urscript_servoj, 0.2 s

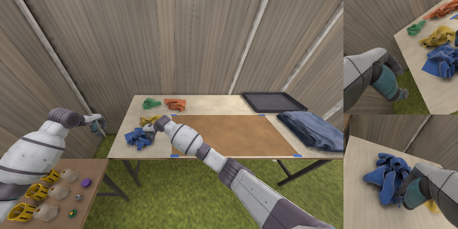R joints 46 12 -56 83 39 -57 -4, 661 167 822, 3 3 -100, 57 82 4, 0, tips 20 45 153, 33 60 154, 6 60 154. L joints 14 49 0 110 43 -74 16, 608 461 971, 0 0 -100, -100 0 0, 46, tips 21 -25 153, 30 -91 154, 6 -91 154. Torso joints 563. Base. Head 0 42. Camera 118 0 1551, 74 0 -67, 0 -100 0
servoj([0.8018, 0.2072, -0.9735, 1.4544, 0.6880, -1.0025, -0.0659]) # right
rq_move(255) # right
set_thumb([0.020, 0.045, 0.153]) # right
set_index([0.033, 0.060, 0.154]) # right
set_middle([0.006, 0.060, 0.154]) # right
servoj([0.2463, 0.8525, 0.0051, 1.9283, 0.7434, -1.2868, 0.2768]) # left
rq_move(157) # left
set_thumb([0.021, -0.025, 0.153]) # left
set_index([0.030, -0.091, 0.154]) # left
set_middle([0.006, -0.091, 0.154]) # left
set_torso([0.563])
set_base([0.000, 0.000, 0.0000])
set_head([-0.0012, 0.7323])

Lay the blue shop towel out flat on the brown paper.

servoj([0.8026, 0.2077, -0.9726, 1.4570, 0.6892, -1.0054, -0.0646]) # right
set_thumb([0.024, 0.073, 0.143]) # right
set_index([0.028, 0.043, 0.147]) # right
set_middle([0.007, 0.052, 0.150]) # right
set_thumb([0.021, -0.024, 0.153]) # left
set_index([0.030, -0.091, 0.155]) # left
set_middle([0.006, -0.092, 0.154]) # left
set_base([0.000, 0.000, 0.0001])
set_head([-0.0012, 0.7308])
